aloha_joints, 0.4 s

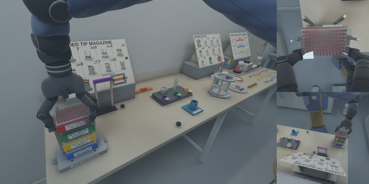R joints 119 0 -114 82 -71 31 -67, 794 169 214, 1 -1 -100, -52 -85 0, 101, tips 0 -65 177, 15 74 177, -15 45 178. Torso joints 605. Base. Camera 433 357 542, 44 -74 -50, -85 -53 4
[2.069, -0.002, -1.993, 1.431, -1.232, 0.533, -1.177, 0.67, 0.000, -0.065, 0.177, 0.015, 0.074, 0.177, -0.015, 0.045, 0.178, 0.605, 0.000, 0.000, 0.000]

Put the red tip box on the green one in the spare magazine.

[2.062, -0.002, -2.006, 1.411, -1.229, 0.530, -1.196, 0.57, 0.000, -0.043, 0.176, 0.015, 0.041, 0.178, -0.015, 0.045, 0.178, 0.605, 0.000, 0.000, 0.000]
